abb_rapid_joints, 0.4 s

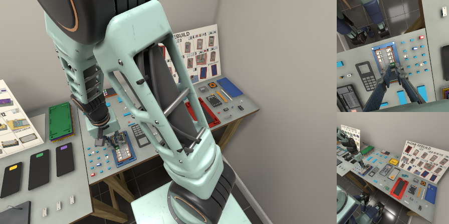R joints -28 22 -2 128 1 29 27, 361 166 57, 0 0 -100, 2 100 0, 18. Torso joints 330. Base. Camera -12 101 660, 55 -28 -78, -45 -89 0
MoveAbsJ [-28.2,22.4,-1.5,128.2,0.7,29.5,27.3], vmax, fine, tool0;
g_MoveTo 17.6;
Set_torso [330.0];
Set_base [0.0,0.0,0.0];

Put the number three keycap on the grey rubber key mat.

MoveAbsJ [-21.8,17.9,-5.3,132.0,2.7,30.3,26.8], vmax, fine, tool0;
Set_base [-0.1,0.1,0.0];
